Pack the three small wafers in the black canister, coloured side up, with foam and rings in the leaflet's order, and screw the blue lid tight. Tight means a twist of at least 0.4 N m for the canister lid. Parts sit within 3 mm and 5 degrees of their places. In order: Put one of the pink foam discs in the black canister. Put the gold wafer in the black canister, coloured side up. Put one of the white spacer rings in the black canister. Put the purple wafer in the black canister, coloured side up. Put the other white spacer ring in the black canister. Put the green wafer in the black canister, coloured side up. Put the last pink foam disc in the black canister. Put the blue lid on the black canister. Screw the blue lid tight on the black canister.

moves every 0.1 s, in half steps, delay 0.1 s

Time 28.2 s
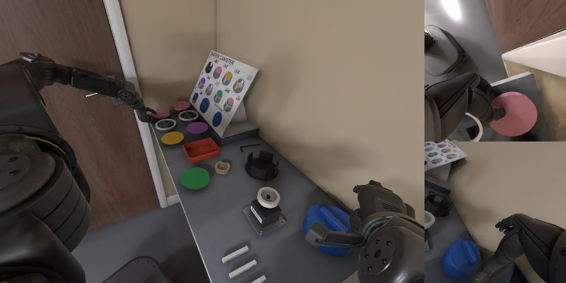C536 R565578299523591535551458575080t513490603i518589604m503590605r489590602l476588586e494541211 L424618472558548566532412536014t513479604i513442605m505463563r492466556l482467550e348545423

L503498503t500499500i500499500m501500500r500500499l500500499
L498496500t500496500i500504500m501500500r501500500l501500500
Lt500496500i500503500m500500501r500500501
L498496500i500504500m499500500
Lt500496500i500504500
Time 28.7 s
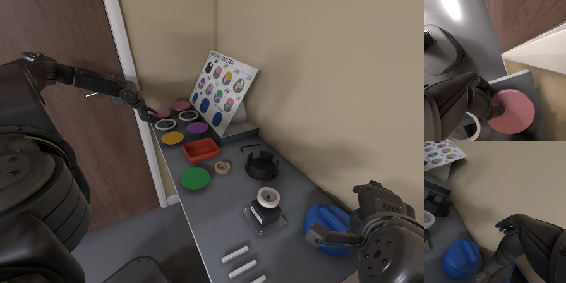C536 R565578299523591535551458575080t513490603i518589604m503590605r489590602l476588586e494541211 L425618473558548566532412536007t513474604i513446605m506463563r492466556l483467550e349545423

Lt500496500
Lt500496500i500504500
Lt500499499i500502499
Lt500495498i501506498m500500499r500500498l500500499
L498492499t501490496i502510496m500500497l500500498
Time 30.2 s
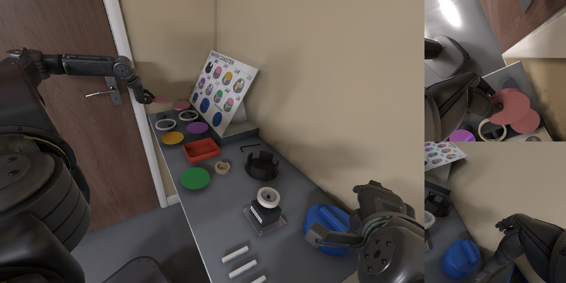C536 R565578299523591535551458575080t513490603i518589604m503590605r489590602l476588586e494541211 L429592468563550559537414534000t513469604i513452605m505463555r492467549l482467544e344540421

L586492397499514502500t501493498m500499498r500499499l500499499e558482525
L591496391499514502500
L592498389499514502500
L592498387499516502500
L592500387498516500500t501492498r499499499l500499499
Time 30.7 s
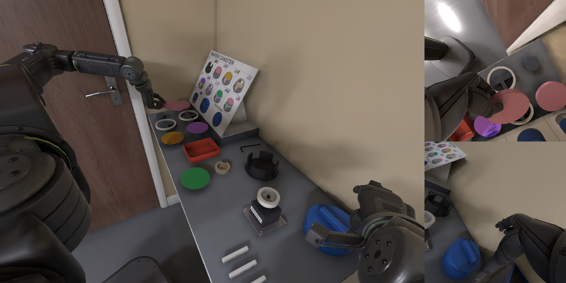C536 R565578299523591535551458575080t513490603i518589604m503590605r489590602l476588586e494541211 L448591447567552552542415531000t513469604i513452605m505462553r492466548l482466543e356538426

L592500387498516500500
L592500389499514502500e613484518
L594498386497516503500e620486512
L592498389497516503500r500499500e626484502
L594498388496516501500e633472490
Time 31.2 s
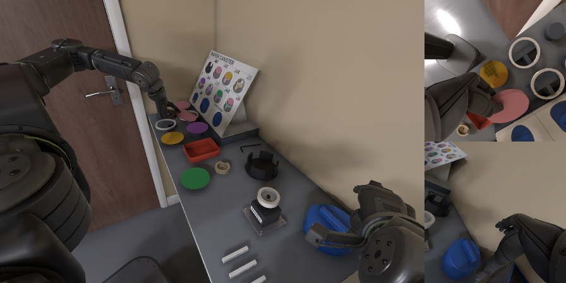C536 R565578299523591535551458575080t513490603i518589604m503590605r489590602l476588586e494541211 L467591424571554545547416527001t513470604i513451605m505462553r491465547l482465542e377535430

L595500392498516500500e637468479
L600498397498514500500
L604498403499516502500
L612498409499516502500
L615498416499516502500
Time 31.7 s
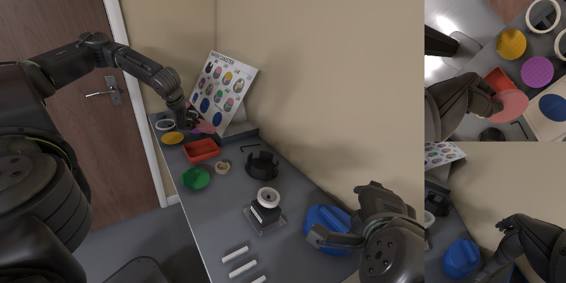C536 R565578299523591535551458575080t513490603i518589604m503590605r489590602l476588586e494541211 L488591402575556536551417523001t513470604i513451605m505462553r491464547l482465542e404530426

L622498425496516501500
L625498430496514501500e615512431
L628498436498514500500e610514421
L629498438498516500500e608518412
L625498439498514500500e598522406
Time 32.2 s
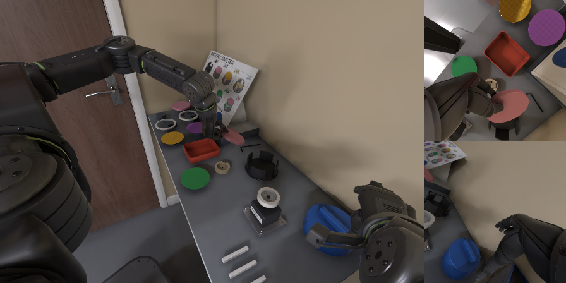C536 R565578299523591535551458575080t513490603i518589604m503590605r489590602l476588586e494541211 L514591387576558528555419519001t513470604i513451605m505462553r491464547l482465542e429532413

L618500442498514500500e591534401
L596506454500512498500
L568516467500510498500
L539520482
L517520494
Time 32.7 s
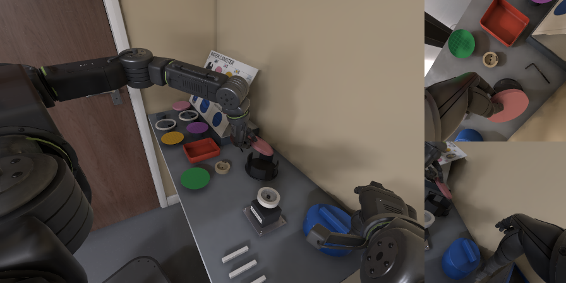C536 R565578299523591535551458575080t513490603i518589604m503590605r489590602l476588586e494541211 L535593376578559521557420515001t513470604i513451605m505462553r491464547l482465542e446538395

L504518501t502491497
L498516500
Re502498501 L498510500e501518498
hold
hold
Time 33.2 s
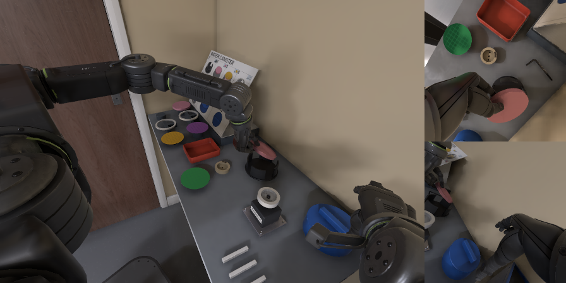C536 R565578299523591535551458575080t513490603i518589604m503590605r489590602l476588586e494541211 L537596376578559520557419514001t513470604i513451605m505462553r491464547l482465542e448541393

L496500501
hold
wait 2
L505510503500498500500
L511522503498496500500
L511536503
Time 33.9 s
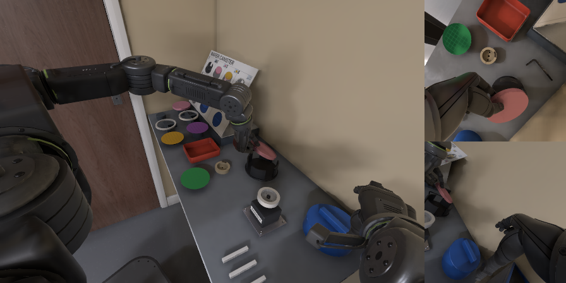C536 R565578299523591535551458575080t513490603i518589604m503590605r489590602l476588586e494541211 L537597376578559520557419514001t513470604i513450605m505462553r491464547l482465542e448542393

L506542501e508542482
L500548500
L498548500
L496550501
L498548499
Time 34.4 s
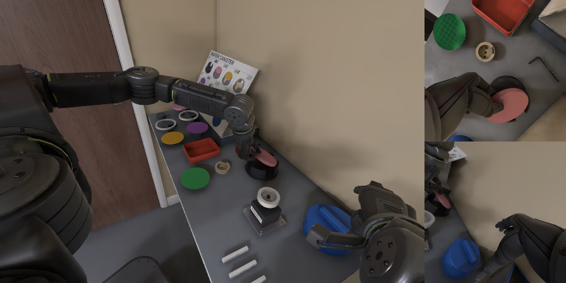C536 R565578299523591535551458575080t513490603i518589604m503590605r489590602l476588586e494541211 L539606376578559521557419516001t513470604i513450605m505462553r491464547l482465542e449549390

L496544499e499538488
L493540498e496536491
L491536498e498532492
L491530498e498524492
L494526499
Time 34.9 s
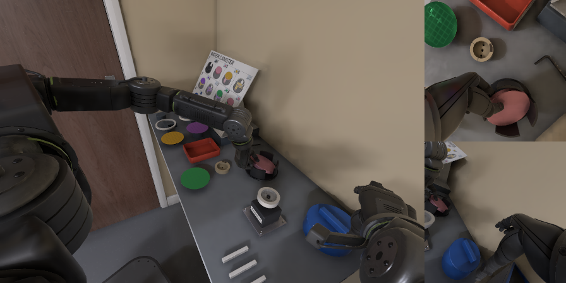C536 R565578299523591535551458575080t513490603i518589604m503590605r489590602l476588586e494541211 L538615376578559521557419516001t513469604i513450605m505462553r491464547l482465542e449556388

L494520499t500495498i501507498
L496512501t500498499i500503499
L496502501t500501500i500500499
Li500499500
Lt501502500i500499500
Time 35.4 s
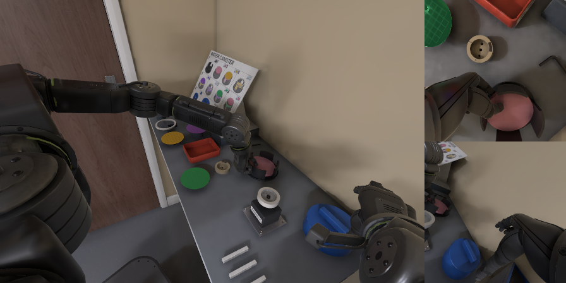C536 R565578299523591535551458575080t513490603i518589604m503590605r489590602l476588586e494541211 L538619376578559521557419516003t513470604i513448605m505462553r491464547l482465542e448559388

Lt501502500i500498500
Lt501503500i500498500
Lt500502500
Lt499503500m500500502r500501503l500501501
Lm500501506l500502504
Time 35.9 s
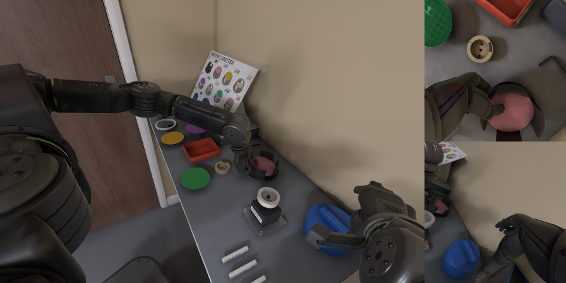C536 R565578299523591535551458575080t513490603i518589604m503590605r489590602l476588586e494541211 L538619376578559521557419516007t514473604i513445606m505462552r491464547l482465542e448559388

Lm500503506r500502504
Li500501500m500500504r500501505l501501505
L496496501m500499503
Lm500499503l501500503
Lm500500502r500500502
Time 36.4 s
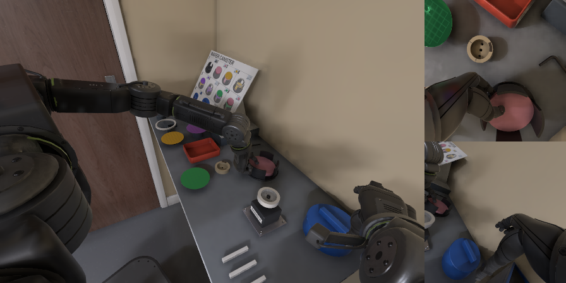C536 R565578299523591535551458575080t513490603i518589604m503590605r489590602l476588586e494541211 L538619376578559521557419516009t513475604i513445606m505463559r491466554l482467548e448559388

Lm500500502
hold
hold
L489498497
L480498495
L471500493
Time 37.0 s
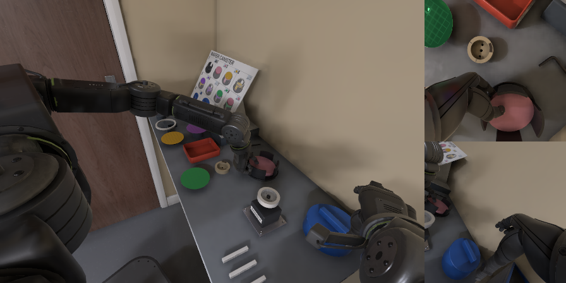C536 R565578299523591535551458575080t513490603i518589604m503590605r489590602l476588586e494541211 L537618376578559521557419516008t513475604i513445606m505463562r491466556l482467550e448558388

L468498494
L463486491
L461466491502498500500t500499501i500502500
L463436491t500498500i500505499
L468414494501496498500t500499500i500501499e488448534
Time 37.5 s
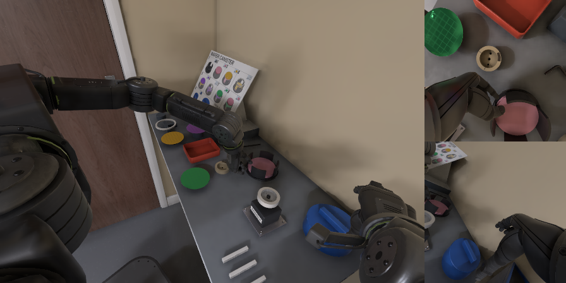C536 R565578299523591535551458575080t513490603i518589604m503590605r489590602l476588586e494541211 L531616374578559522556419516008t513475604i513447606m505463562r491466556l482467550e445557394

L460408504501496496500e483434541
L446418513501496496500i500498500e471418550
L421444530501494496500e452420565
L398468546e432440574
L378486559501494498500
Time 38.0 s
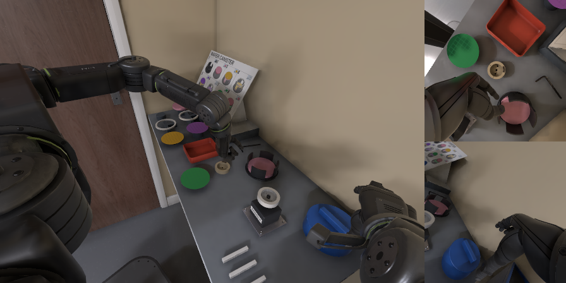C536 R565578299523591535551458575080t513490603i518589604m503590605r489590602l476588586e494541211 L520600376579556525553417516007t513474604i513447605m505463562r491466556l482467550e439544404

L370494565501494498500
L366498568501494496500
L364500566501494496500
L364500566501494498500
L364500566501494498500
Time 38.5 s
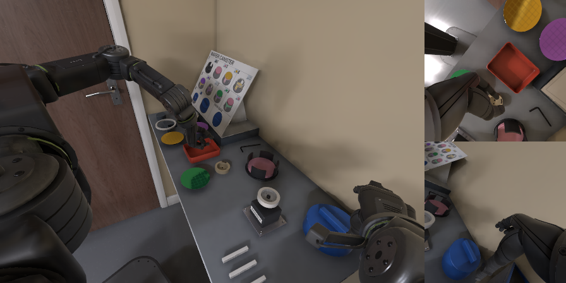C536 R565578299523591535551458575080t513490603i518589604m503590605r489590602l476588586e494541211 L495599389580553528550415518007t513474604i513447605m505463562r491466556l482467550e418539421

L364500566503494497500e360494543
L364500566503494495500e348496533
L364500566503494495500e340496521
L364502566501494496500
L364502566501494498500
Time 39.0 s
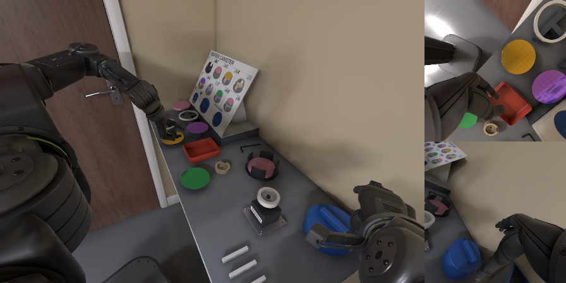C536 R565578299523591535551458575080t513490603i518589604m503590605r489590602l476588586e494541211 L468599403581550532546413518007t513474604i513447605m505463562r491466556l482467550e389539430

L366504566501494496500
L378516559501494498500
L397530550501494498500
L428546534
L456552521
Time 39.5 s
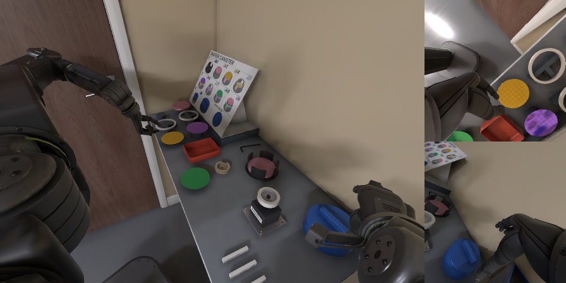C536 R565578299523591535551458575080t513490603i518589604m503590605r489590602l476588586e494541211 L444602415581547535543412519007t513474604i513447605m505463562r491466556l482467550e355541426

L480546509
L491532504
hold
hold
L498502499
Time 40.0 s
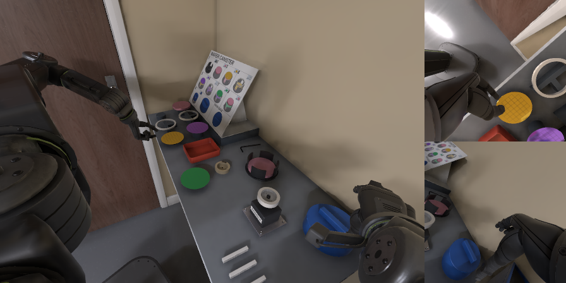C536 R565578299523591535551458575080t513490603i518589604m503590605r489590602l476588586e494541211 L440609417581547536543412519007t513474604i513447605m505463562r491466556l482467550e350544424

hold
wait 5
L500500498
hold
hold
hold
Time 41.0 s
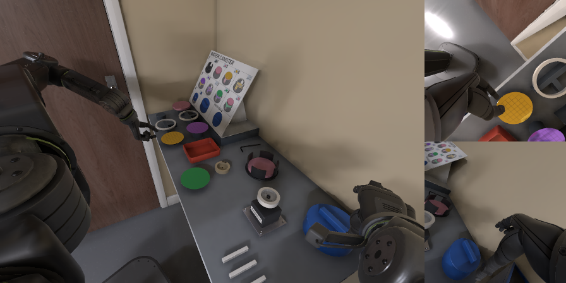C536 R565578299523591535551458575080t513490603i518589604m503590605r489590602l476588586e494541211 L440610417580547536543412519007t513474604i513447605m505463562r491466556l482467550e350544424

L502512500501500498500
L506526499
L506540499
L504544499
L504540501
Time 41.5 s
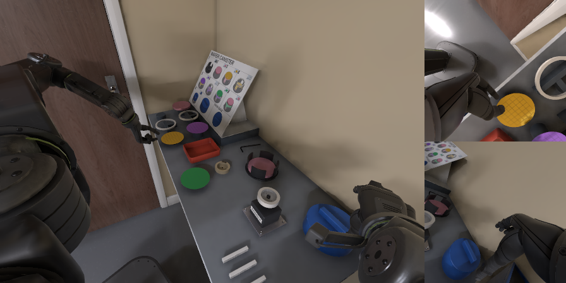C536 R565578299523591535551458575080t513490603i518589604m503590605r489590602l476588586e494541211 L441614417581546536543411519007t513474604i513447605m505463562r491466556l482467550e352546424

L507530502
L515520509
L523512511
L526506512
L523502509t500498500i500501500
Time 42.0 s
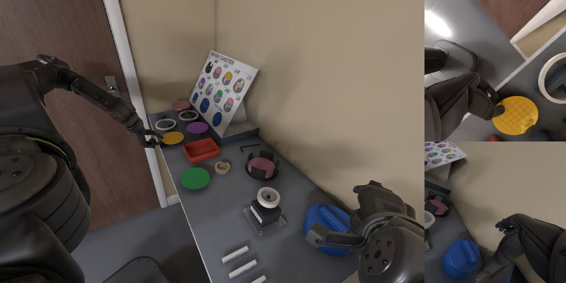C536 R565578299523591535551458575080t513490603i518589604m503590605r489590602l476588586e494541211 L444619419581546536543411519007t513474604i513447605m505463562r491466556l482467550e356548426

hold
L505498503t500494499i500505499m500501499r500500498l500500499
L500496502t499497500i500503500m500501500r501500500l500500501
L498496500t499497501i500502501r500500501l500500501
Lt500498501i500502501m500500501r500500501
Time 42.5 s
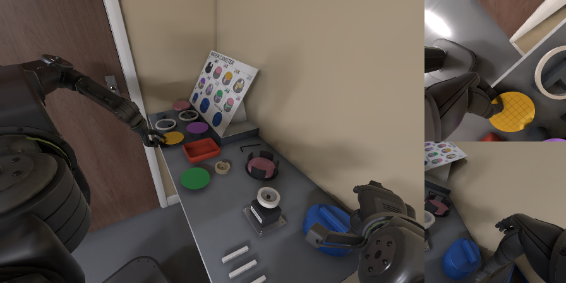C536 R565578299523591535551458575080t513490603i518589604m503590605r489590602l476588586e494541211 L447619420581546536543411519000t513470604i513451605m505464562r492466555l482467550e359548427

Lt500496500i500504500
Lt500494500i501505500
Li501505500
Lt500498499
Lt501494497i501506497m500500499r500500499l500500499
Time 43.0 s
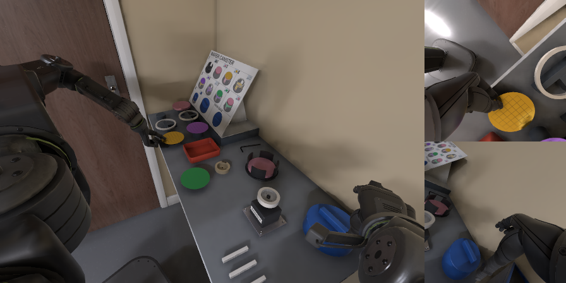C536 R565578299523591535551458575080t513490603i518589604m503590605r489590602l476588586e494541211 L447619420581546536543411519000t512466605i514454606m505464562r492466556l482467550e359548427

L498492500t501489495i501510495m500500497r500500497l500500498
L498482499i501508496l501500498
L498464499t501491497i501506498m500500497r500500497l501500498
L498442499500502500500t501493498m500500497l501500498
L500418500r500500498l500500498
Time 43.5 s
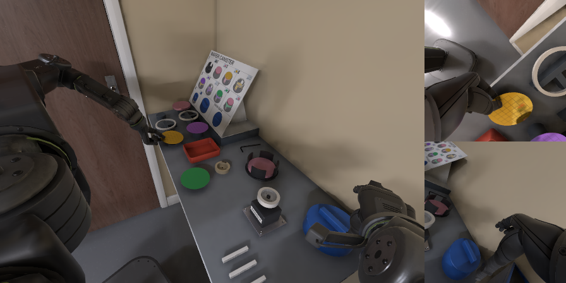C536 R565578299523591535551458575080t513490603i518589604m503590605r489590602l476588586e494541211 L447616419581546536543411518000t512464604i514455605m505464559r492466552l483467548e358547427

L502398500500504500500m500500497r500500498l500500498
L513396493r500500498l500500498
L529412485500504500500m500500497r500499498
L557438472500504500500
L585464459500506500500t502494498i501506498m500499499l500499499e602474529
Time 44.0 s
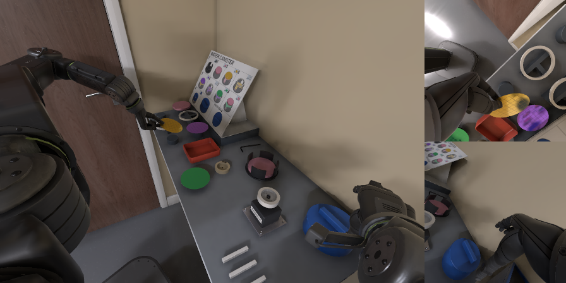C536 R565578299523591535551458575080t513490603i518589604m503590605r489590602l476588586e494541211 L449598418582547534543412518000t512465604i514456605m505463555r492466549l482467545e356541426

Re502500500 L606484447r500499499e638480526
L619494440500506498500e651482519
L624498437500506498500i501505498l500499499
L626496436500506498500
L626496434
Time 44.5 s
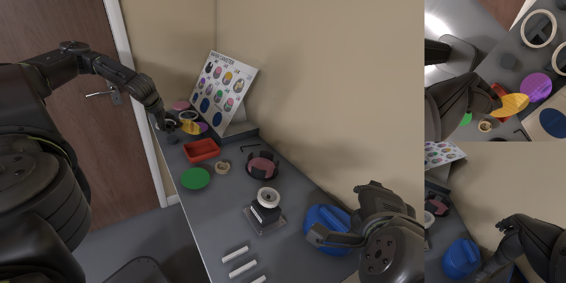C536 R565578299523591535551458575080t513490603i518589604m503590605r489590602l476588586e494541211 L472595408583547531544412516000t513465604i514456605m505463554r492465548l482466544e382537430

L626498436500506500500
L626498436
L626498436500506498500
L626498436500506498500
L624498437500506498500
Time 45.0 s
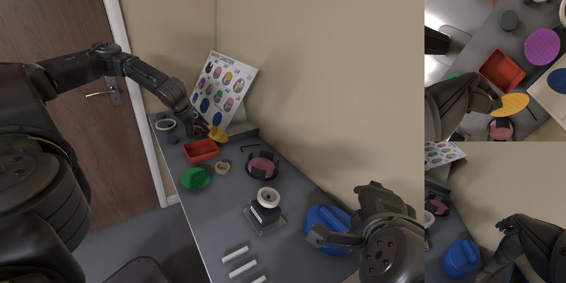C536 R565578299523591535551458575080t513490603i518589604m503590605r489590602l476588586e494540211 L499594395584547528545412515000t513465604i514456605m505462554r492465548l482465544e411537424

L625498439500506498500
L627498438500506498500
L623498441e600508412
L616500443500504498500
L597504451500504498500
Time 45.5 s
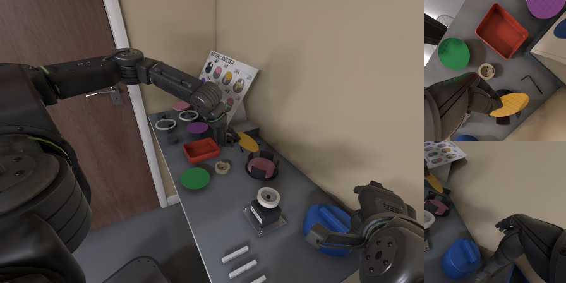C536 R565578299523591535551458575080t513490603i518589604m503590605r489590602l476588586e494540211 L525594382584548525546412514000t513465604i514456605m505462554r492465548l482465544e435540409

L571514464500504498500e552536434
L544518479e532544455
L520522491e513546476
L506520499e505536488
L500516500e501532494
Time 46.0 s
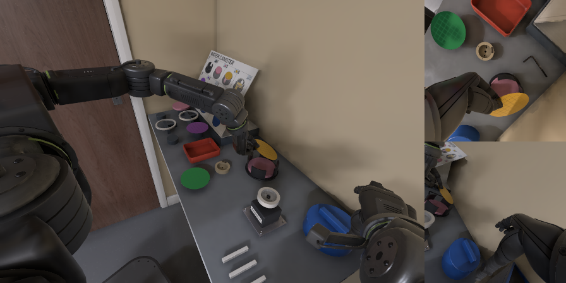C536 R565578299523591535551458575080t513490603i518589604m503590605r489590602l476588586e494541211 L537597376585548523546412513000t513465604i514456605m505462554r492465548l482465544e445546397

L499512502
hold
L496502501
L496500501
hold
hold
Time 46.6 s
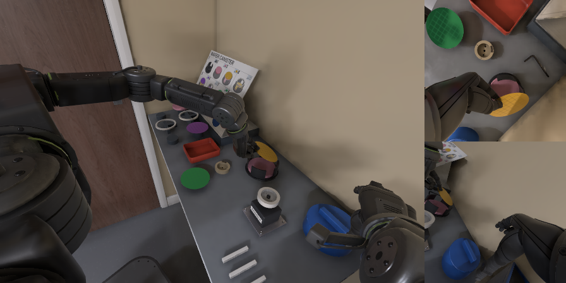C536 R565578299523591535551458575080t513490603i518589604m503590605r489590602l476588586e494540211 L537600376585547523545412513000t513465604i514456605m505462554r492465548l482465544e445550396

hold
hold
L496498501
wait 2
L496508499
L495520497
L495534497
L497544497
L498548499e503536487
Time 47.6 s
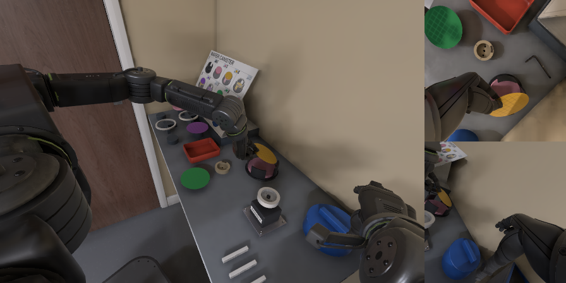C536 R565578299523591535551458575080t513490603i518589604m503590605r489590602l476588586e494540211 L537602376585547523545412513000t513465604i514456605m505462554r492465548l482465544e445551396

L498550499e499546486
L496546499
L494540499
L493534498
L494530499
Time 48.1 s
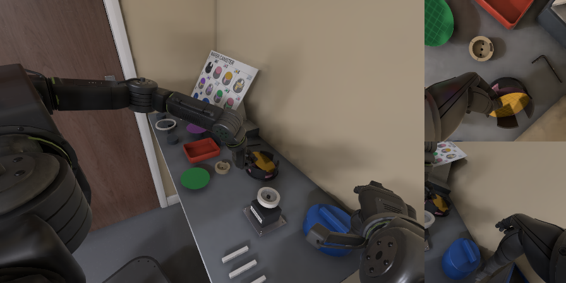C536 R565578299523591535551458575080t513490603i518589604m503590605r489590602l476588586e494540211 L537612375585547523545412513000t513465604i514456605m505462554r492465548l482465544e445559394

L494526499
L496520499t501495498i500504498
Lt500498499i500502499
L498500499t500501500i501500500
Lt500502500i500499500
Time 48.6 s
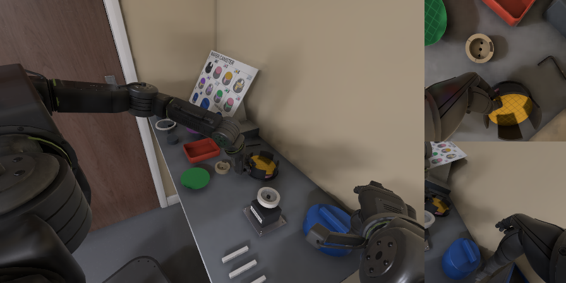C536 R565578299523591535551458575080t513490603i518589604m503590605r489590602l476588586e494540211 L537617375585547523545412513000t513465604i514455605m505462554r492465548l482465544e444562393

Lt500502500i500498500
Lt500503500i499498500
Li499498500
Lt500503500m500500501r500500501l500500501
Li500499500
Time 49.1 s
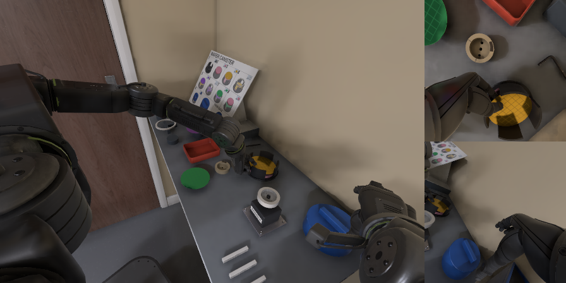C536 R565578299523591535551458575080t513490603i518589604m503590605r489590602l476588586e494540211 L537617375585547523545412513000t513468604i513452605m505462554r492465548l482465544e444561393

L494498499t500501500
L487498497
L481498497
L474500494m500500502r500500502l500501502
L469492493r500502503l500501503
L465478490500498500500t500501500i500499500m500502504r500502503
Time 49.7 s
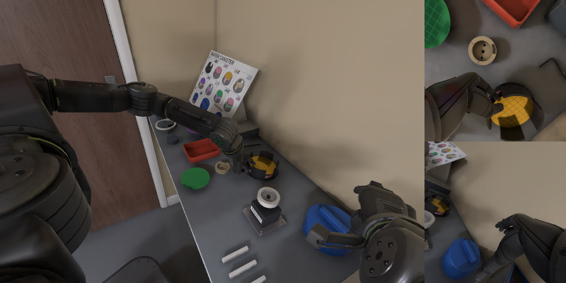C536 R565578299523591535551458575080t513490603i518589604m503590605r489590602l476588586e494540211 L535617375585547523545412513000t513470604i513452605m505462556r492465550l482466545e443562395

L465452490t500504500i499496500m500501504r500501503
L467424492502494500500m500500504r500500503l501501503
L465412500501494498500m500500502e490436533
L456416513501492498500m500500502e483416541
L436438532500490500500e466420554
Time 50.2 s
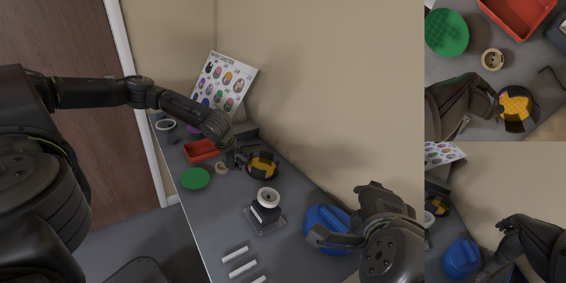C536 R565578299523591535551458575080t513490603i518589604m503590605r489590602l476588586e494540211 L528607373585546526544411513005t512473604i513448605m505463561r492467555l482467549e440556401

L414462552500490500500e444444565
Re502506501 L395480569500490500500e423450574
L383492578500490500500e408454578
L378498583500490500500e398462572
L376500584500488500500
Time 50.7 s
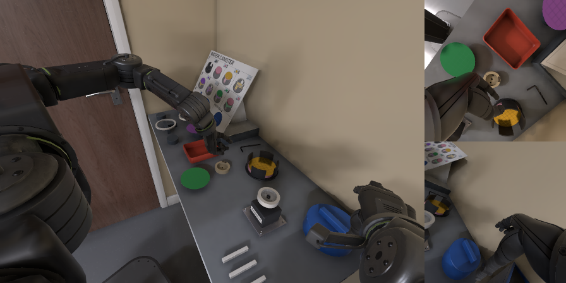C536 R565578299523591535551458575080t513490603i518589604m503590605r489590602l476588586e494541211 L512599383584545531542411516006t513474604i513447605m506464562r492467555l482467550e429543414

L376500584500488500500
L376498584500488500500
L374500584502490500500
L374500584502490500500
L377500586502488500500
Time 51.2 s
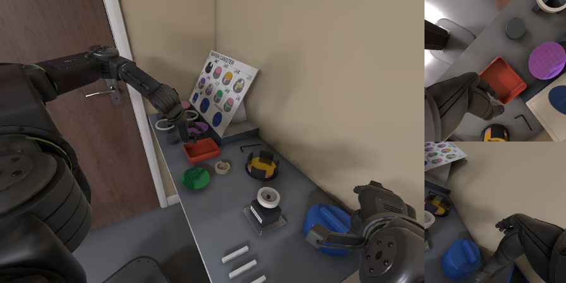C536 R565578299523591535551458575080t513490603i518589604m503590605r489590602l476588586e494541211 L487599400582544537540410518006t513474604i513447605m506464562r492467555l482467550e404540427

L377500586500488500500
L377500586500488500500
L376500584500490500500
L376502584501490498500
L376500584501488498500
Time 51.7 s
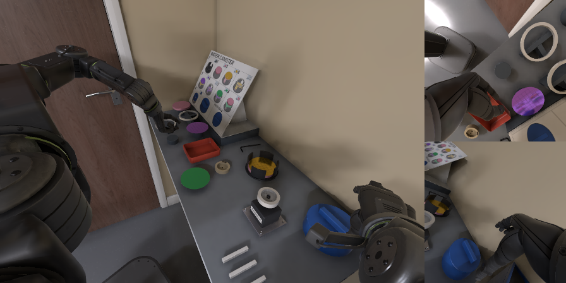C536 R565578299523591535551458575080t513490603i518589604m503590605r489590602l476588586e494541211 L463599418579544543538410521006t513474604i513447605m506464562r492467555l482467550e373540430

L376500584501488498500
L376500584502488500500
L383508578502490500500
L396520571502490500500
L419536555500492500500
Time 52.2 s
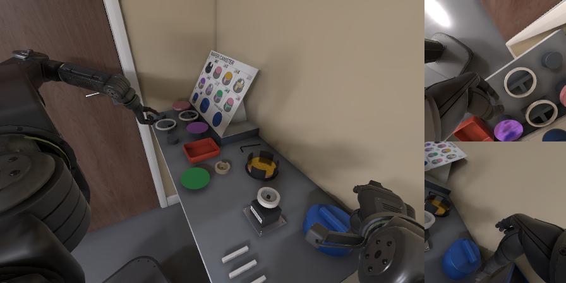C536 R565578299523591535551458575080t513490603i518589604m503590605r489590602l476588586e494541211 L438599435576542549535409523006t513474604i513447605m506464562r492467555l482467550e343542420

L445546536
L470546520
L485536508
L494524501
L498512499
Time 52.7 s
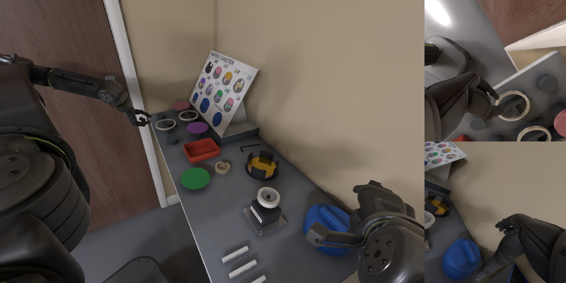C536 R565578299523591535551458575080t513490603i518589604m503590605r489590602l476588586e494541211 L427608443575542552534409524006t513474604i513447605m506464562r492467555l482467550e335544415

hold
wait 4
L500498498
hold
hold
L505512495500502500500t500503500i500497500
